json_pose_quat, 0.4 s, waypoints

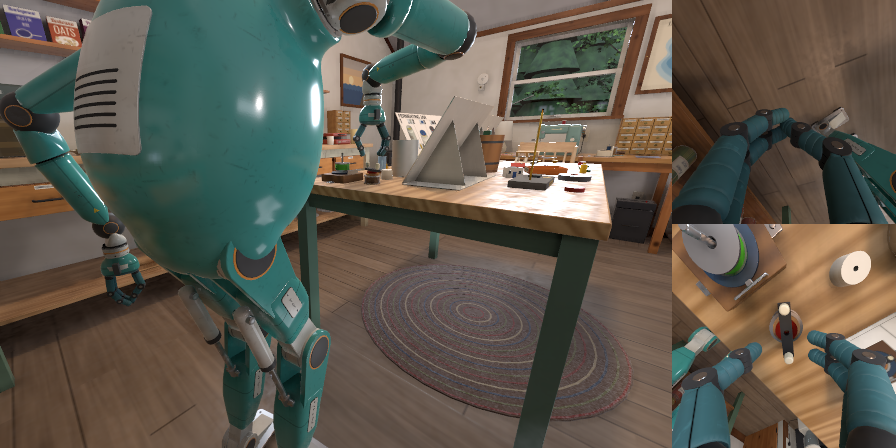R 509 -88 890, 1 0 -100, 72 -69 0, 51, tips 0 -33 145, 12 33 146, -12 35 147. L -79 449 479, 1 0 -100, 81 -59 1, 0, tips 0 4 145, 12 -3 146, -12 -3 146. Base. Camera -418 -471 936, 83 47 -29, 49 -87 -2
{"right": {"position": [0.509, -0.088, 0.890], "rotation": [0.000, 0.919, 0.394, 0.003], "gripper": 0.051, "thumb": [0.000, -0.033, 0.145], "index": [0.012, 0.033, 0.146], "middle": [-0.012, 0.035, 0.147]}, "left": {"position": [-0.079, 0.449, 0.479], "rotation": [0.003, 0.892, 0.452, 0.005], "gripper": 0.000, "thumb": [0.000, 0.004, 0.145], "index": [0.012, -0.003, 0.146], "middle": [-0.012, -0.003, 0.146]}, "base": [0.000, 0.000, 0.000]}

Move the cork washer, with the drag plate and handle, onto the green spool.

{"right": {"position": [0.511, -0.090, 0.879], "rotation": [0.000, 0.912, 0.410, 0.003], "gripper": 0.053, "thumb": [0.000, -0.036, 0.145], "index": [0.012, 0.034, 0.147], "middle": [-0.012, 0.034, 0.147]}, "left": {"thumb": [0.000, -0.002, 0.142], "index": [0.012, 0.003, 0.144], "middle": [-0.012, 0.003, 0.144]}}
